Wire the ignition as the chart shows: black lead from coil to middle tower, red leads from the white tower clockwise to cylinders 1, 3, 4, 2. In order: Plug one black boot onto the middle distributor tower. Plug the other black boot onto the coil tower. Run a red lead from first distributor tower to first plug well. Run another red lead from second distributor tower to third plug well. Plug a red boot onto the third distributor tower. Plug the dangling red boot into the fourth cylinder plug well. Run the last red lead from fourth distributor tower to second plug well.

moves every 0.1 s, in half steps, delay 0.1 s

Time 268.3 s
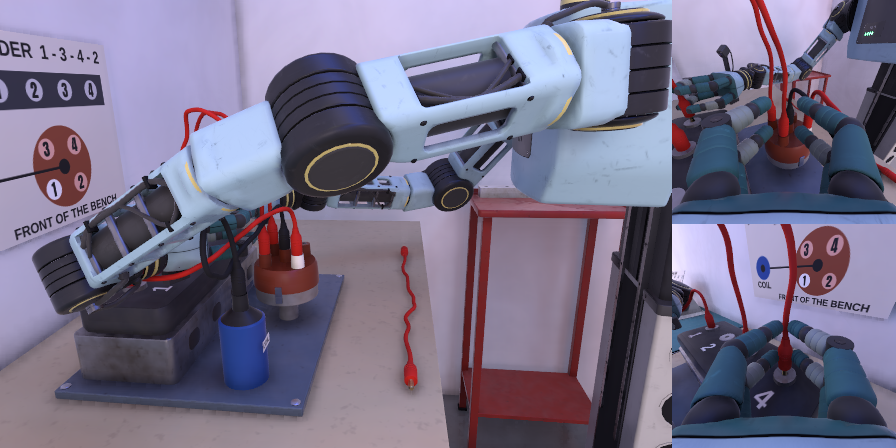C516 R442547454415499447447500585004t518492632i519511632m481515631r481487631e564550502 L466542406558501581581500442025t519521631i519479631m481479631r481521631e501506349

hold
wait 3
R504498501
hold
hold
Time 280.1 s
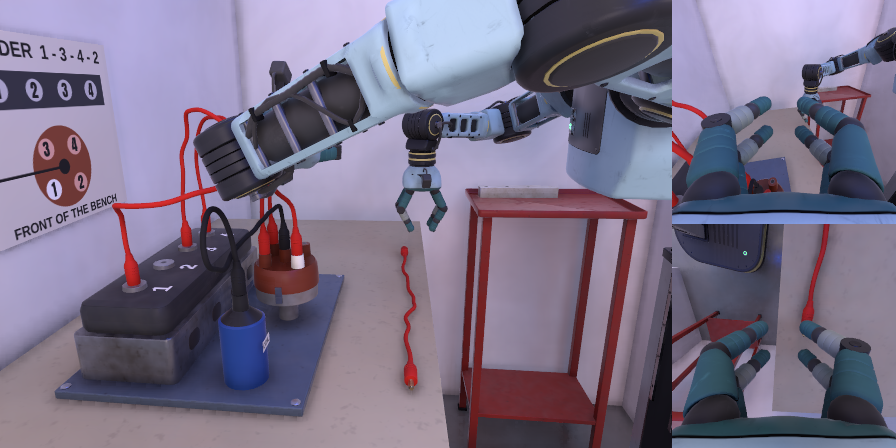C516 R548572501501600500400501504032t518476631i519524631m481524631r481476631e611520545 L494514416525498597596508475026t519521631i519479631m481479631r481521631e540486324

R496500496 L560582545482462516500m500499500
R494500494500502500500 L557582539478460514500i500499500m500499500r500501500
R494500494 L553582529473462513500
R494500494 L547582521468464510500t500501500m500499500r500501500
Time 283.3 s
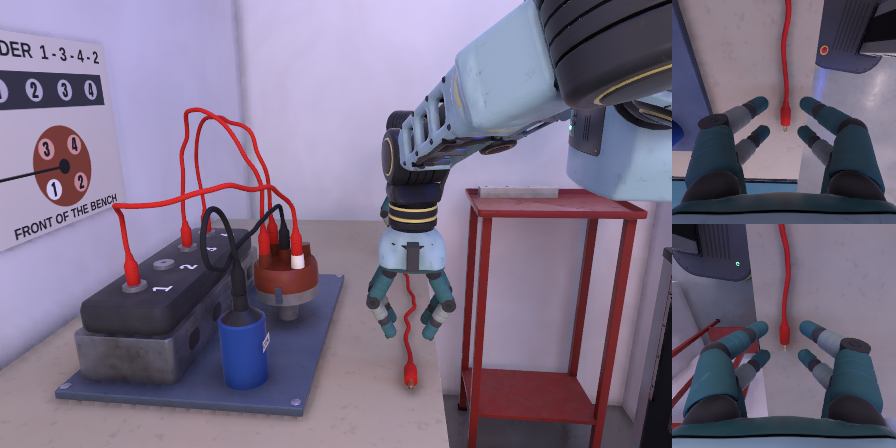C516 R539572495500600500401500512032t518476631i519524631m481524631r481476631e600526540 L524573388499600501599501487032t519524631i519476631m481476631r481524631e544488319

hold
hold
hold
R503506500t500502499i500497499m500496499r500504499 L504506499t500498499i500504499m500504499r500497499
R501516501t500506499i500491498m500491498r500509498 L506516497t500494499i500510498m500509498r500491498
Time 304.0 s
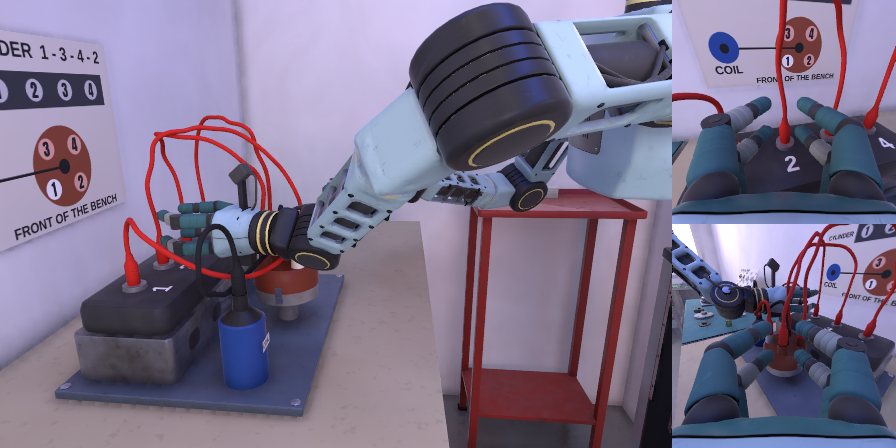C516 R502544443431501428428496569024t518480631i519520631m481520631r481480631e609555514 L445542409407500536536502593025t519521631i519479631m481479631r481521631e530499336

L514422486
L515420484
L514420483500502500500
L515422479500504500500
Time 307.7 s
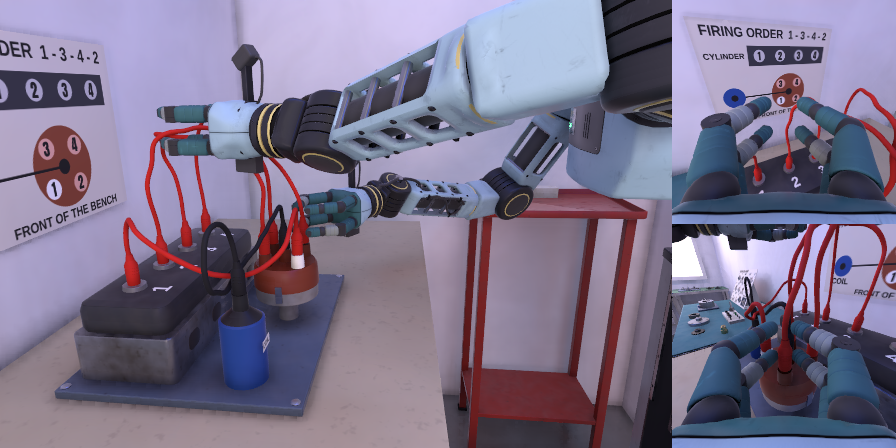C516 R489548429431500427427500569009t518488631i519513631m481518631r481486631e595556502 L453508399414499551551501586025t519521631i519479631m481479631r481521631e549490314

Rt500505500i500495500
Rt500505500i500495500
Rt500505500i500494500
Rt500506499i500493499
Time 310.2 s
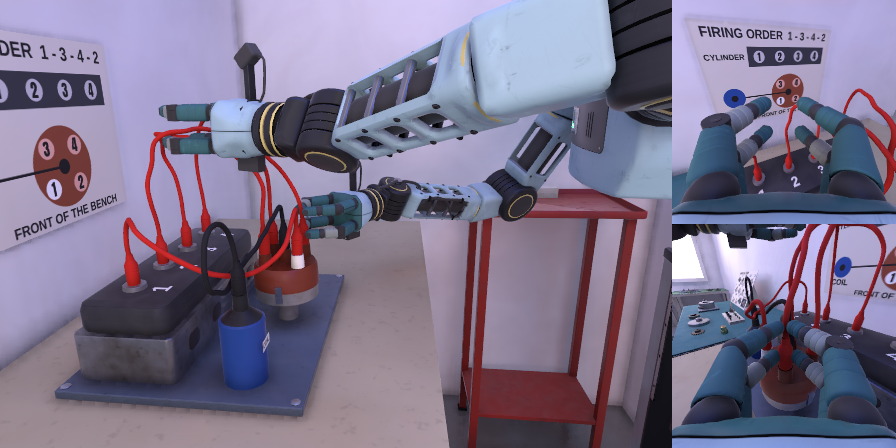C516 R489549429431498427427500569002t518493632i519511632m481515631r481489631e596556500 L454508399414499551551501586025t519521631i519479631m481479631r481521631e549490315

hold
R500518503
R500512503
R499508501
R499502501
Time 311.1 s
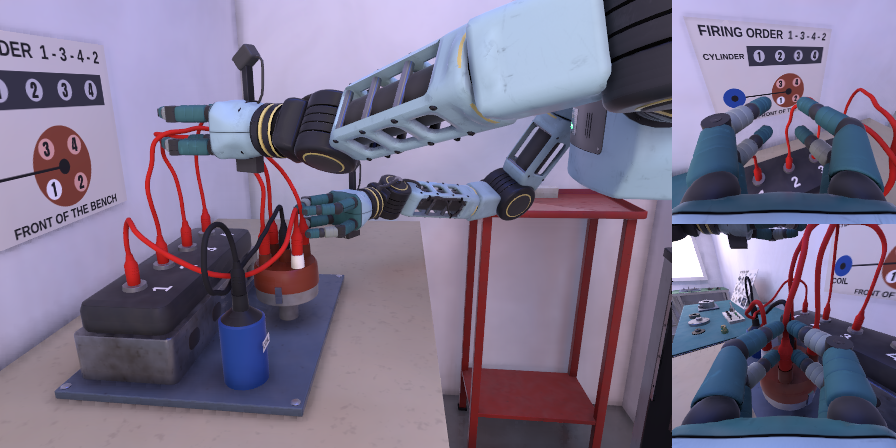C516 R489548429431500427427500569002t518493632i519511632m481515631r481489631e596556501 L453508399414499551551501586025t519521631i519479631m481479631r481521631e549490315

hold
hold
R500494503
R500492503
hold
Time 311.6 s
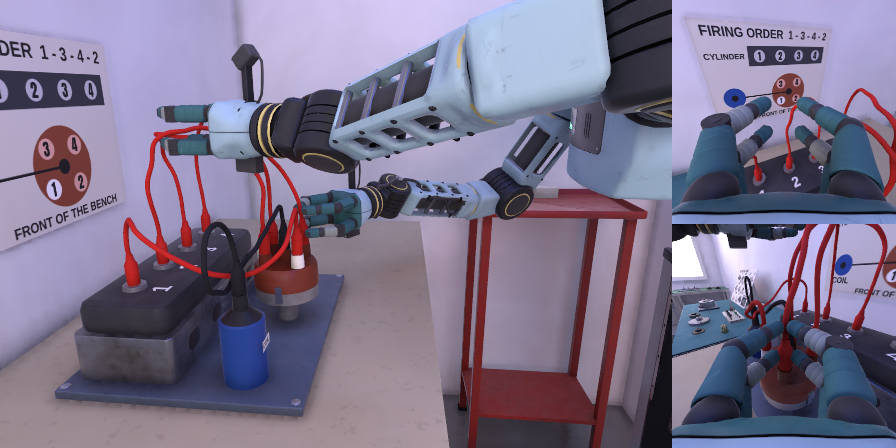C516 R489548429432500427427501568002t518493632i519511632m481515631r481489631e595556502 L453508399414499551551501586025t519521631i519479631m481479631r481521631e549490314

hold
R500496503
R500498503t500525484i500464476m500467481r500533479
Rt500518489i500472483m500474487r500526485
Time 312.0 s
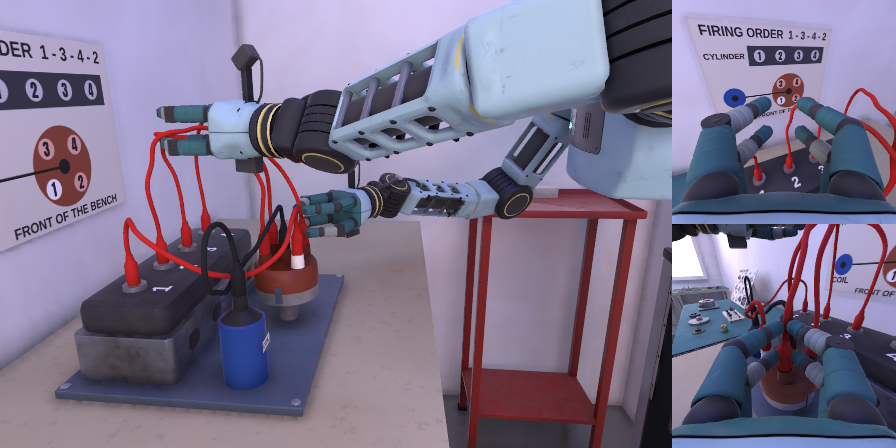C516 R489548429432500427427501568002t518493632i519511632m481515630r481489631e595556502 L453508399414499551551501586025t519521631i519479631m481479631r481521631e549490314

Rt500504496i500489494m500488496r500510495
R501498501t500495499i500502499m500499500r500499500
Rt500494500i500504500m500500501r500498500
Rt500494500i500505500
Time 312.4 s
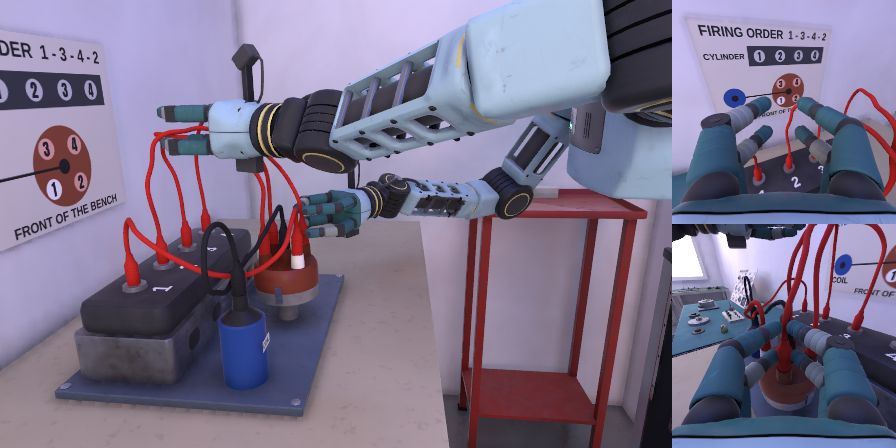C516 R489548429431500427427501569004t518490631i519511631m481515631r481486631e595555502 L453508399414499551551501586025t519521631i519479631m481479631r481521631e549490314

Rt500497500i500503500m500499500
hold
Rt500495500i500505500m500504500r500495500
Rm500505499r500494499
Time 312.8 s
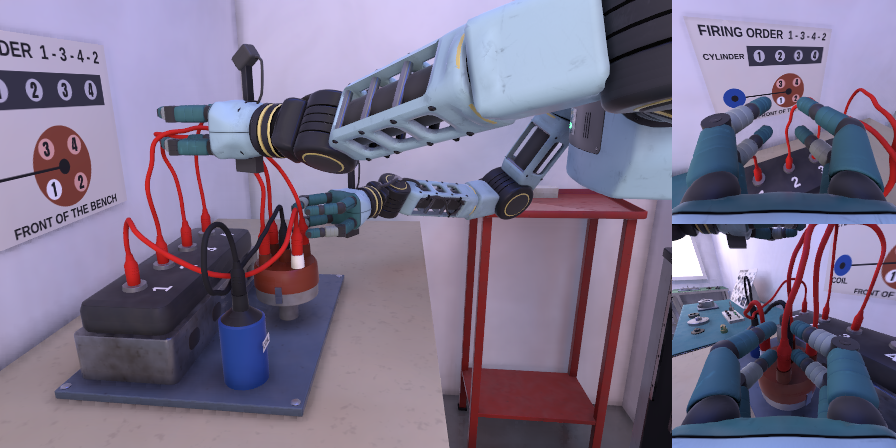C516 R489548429431500427427500569014t518485631i519515631m481516631r481485631e595556502 L453508399414499551551501586025t519521631i519479631m481479631r481521631e549490314

Rr500495499
Rm500502500r500499500
R504500504
R511500511
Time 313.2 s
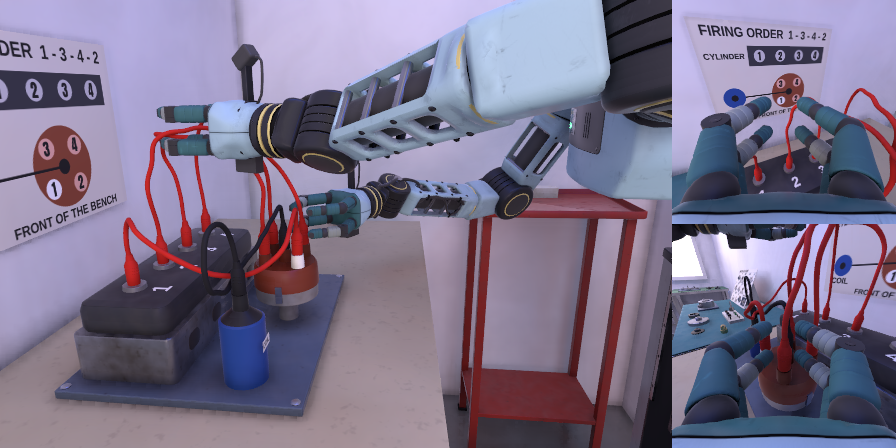C516 R489548429431500427427500569023t518480631i519519631m481520631r481480631e595556502 L453508399414499551551501586025t519521631i519479631m481479631r481521631e549490314

R524500524t500498500i500502500m500502500r500498500
R541494541r500498500
R557488559t500495500i500506500m500505500r500495500
R567480569t500495500i500506500m500505500r500495500
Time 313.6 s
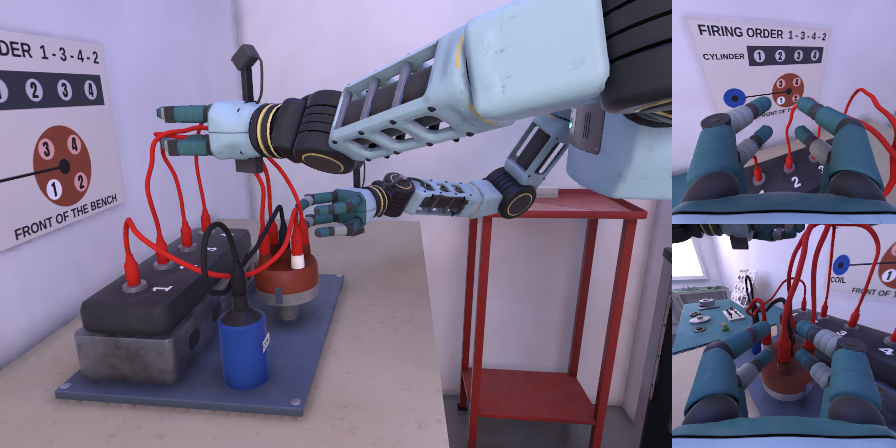C516 R492548432431500427427500569027t518478631i519521631m481522631r481479631e598556504 L453508399414499551551501586025t519521631i519479631m481479631r481521631e549490314

R572474573t500495500i500505500m500505500r500495500
R571468570t500491500i500509500m500509500r500491500
R571466570t500495500i500505500m500505500r500495500
R570462571t500488500i500513500m500512500r500487500e570480554
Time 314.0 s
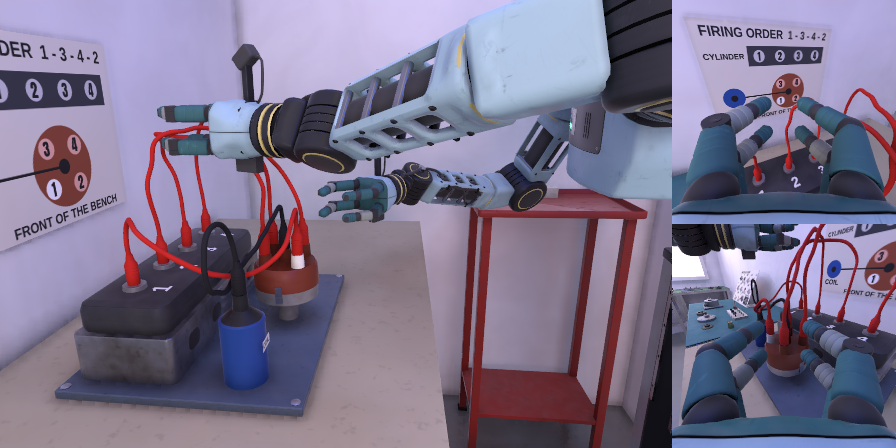C516 R503545443431500428428500569043t518470631i519529631m481529631r481471631e608555514 L453508399414499551551501586025t519521631i519479631m481479631r481521631e549490314

R567458571t500496500i500505500m500505500r500494500
R557460559t500490500i500511500m500511500r500489500
R543468545
R527478527
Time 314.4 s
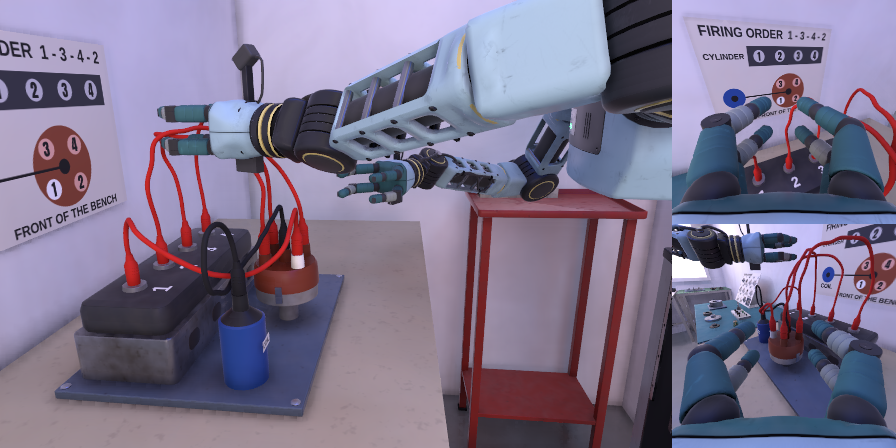C516 R512539454431500428428500569062t518460631i519539632m481539631r481461631e619551523 L453508399414499551551501586025t519521631i519479631m481479631r481521631e549490314

hold
hold
hold
hold
L510490493501500501500t500501500i500499500m500499500r500501500
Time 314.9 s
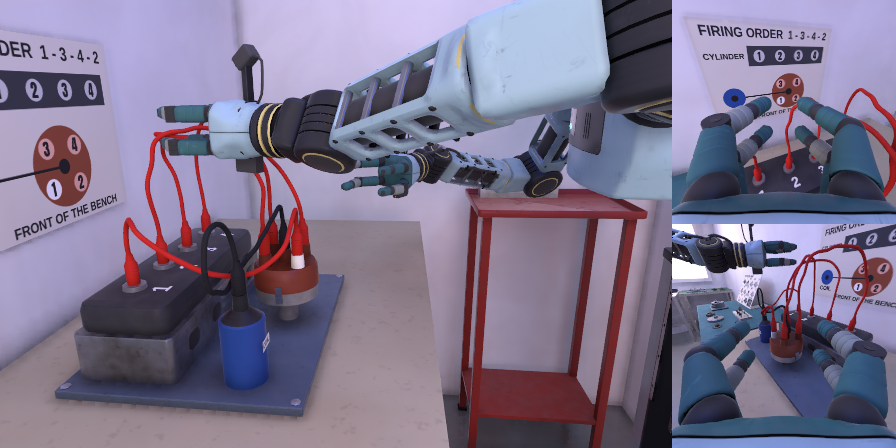C516 R514537456431500427427500569070t518457631i519543632m481543631r481457631e622549525 L453508399414499551551501586025t519521631i519479631m481479631r481521631e549490314

L517480486501502504500t500503500i500497500m500497500r500503500
L528464471506504508500
L536450463507506513500t500505500i500495500m500495500r500505500
L543440456510506515500
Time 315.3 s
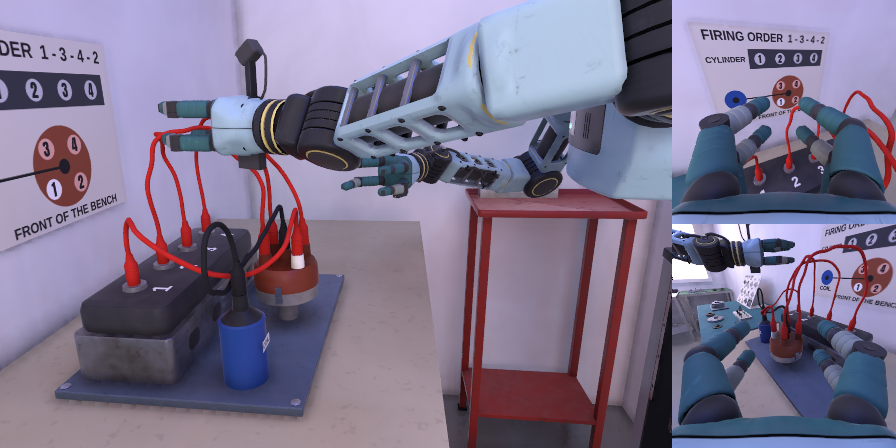C516 R514537456431500427427500569070t518457631i519543631m481543631r481457631e622549525 L455506397414497551551501586030t519523631i519477631m481477631r481523631e551491312

L548432454510508515500t500505500i500494500m500494500r500506500
L548428457512508517500t500508500i500492500m500492500r500508500
L546424461512508517500t500505500i500494500m500494500r500506500
L542420466512506517500t500511500i500489500m500489500r500511500
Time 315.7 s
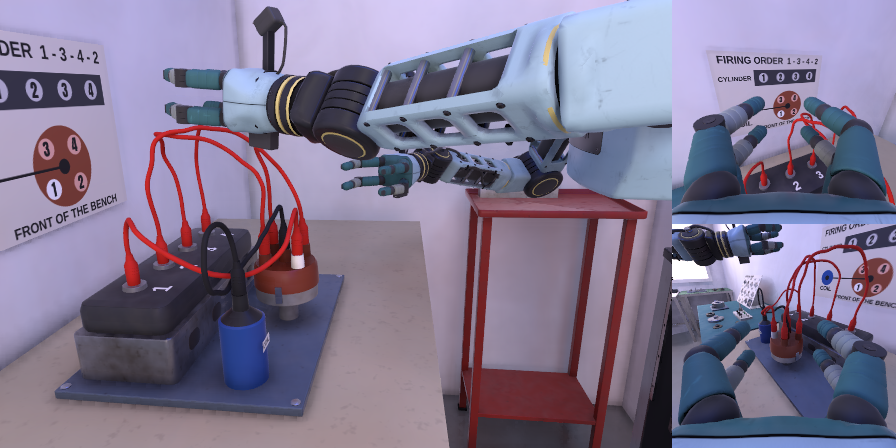C516 R514537456431500427427500569070t518457631i519543631m481543631r481457631e622549525 L461496390417488554554500584042t519530631i519471631m481471631r481529631e561494306

L541420470512506517500t500505500i500494500m500494500r500506500
L534430477509506514500t500509500i500491500m500491500r500509500
L527444484506506511500
L517466491504504507500i500495500r500505500
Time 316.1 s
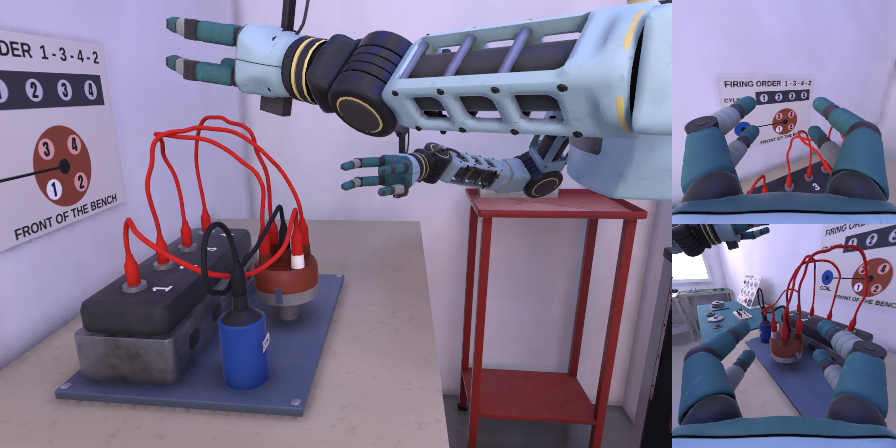C516 R514537456431500427427500569070t518457631i519543631m481543631r481457631e622549525 L467485385420478556557500582060t519539631i519462631m481462631r481538631e568497303

hold
L506492500
hold
hold
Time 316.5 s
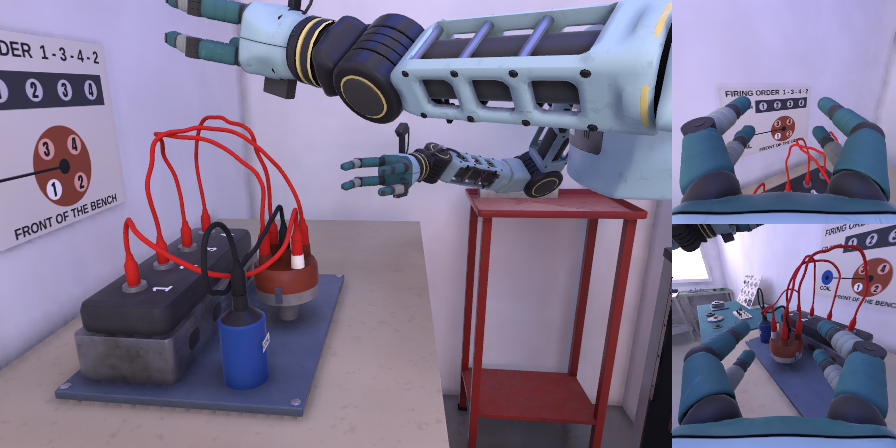C516 R514537456431500427427500569070t518457631i519543631m481543631r481457631e622549525 L469480384422475557558500581069t519543631i519458631m481458631r481542631e570497303

hold
hold
hold
hold
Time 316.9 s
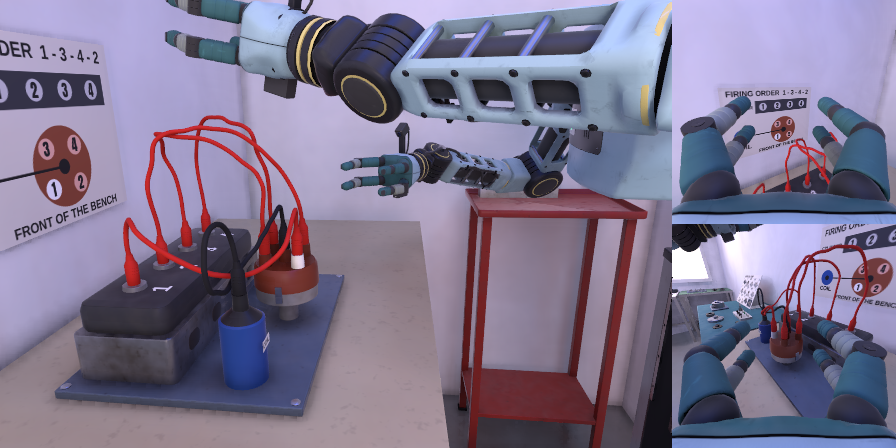C516 R514537456431500427427500569070t518457631i519543631m481543631r481457631e622549525 L469480384422474556558500581069t519543631i519458631m481458631r481542631e570498303

hold
hold
hold
hold
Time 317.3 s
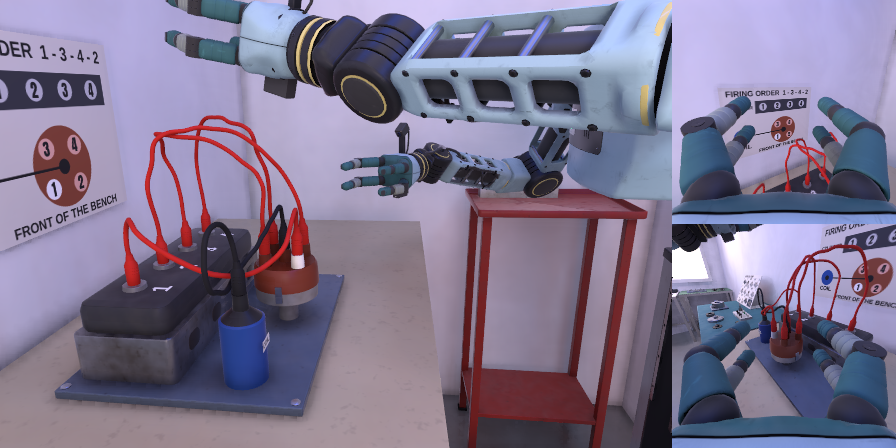C516 R514537456431500427427500569070t518457631i519543631m481543631r481457631e622549525 L469480384422474557558500581069t519543631i519458631m481458631r481542631e570498303

done
